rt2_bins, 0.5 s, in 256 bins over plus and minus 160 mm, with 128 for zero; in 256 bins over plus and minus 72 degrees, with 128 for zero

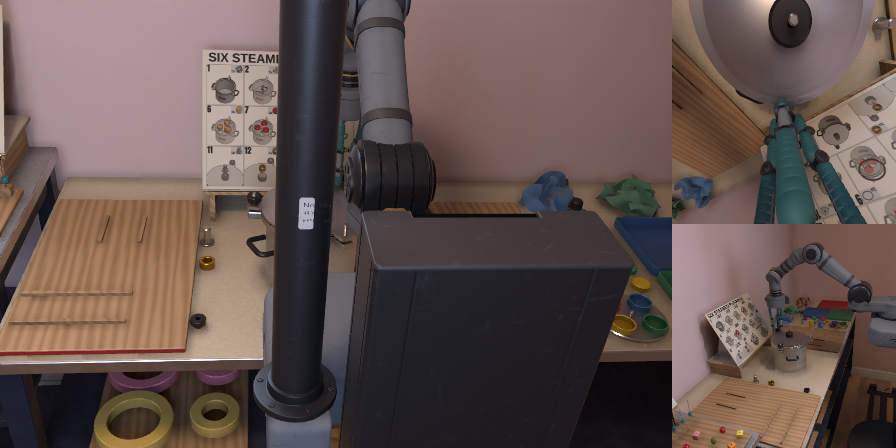R 647 31 181, 0 0 -100, -16 99 0, 27. Base. Camera -600 219 864, 83 -12 -54, -11 -99 7

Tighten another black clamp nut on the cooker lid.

0 128 128 128 128 128 128 170 128 128 128
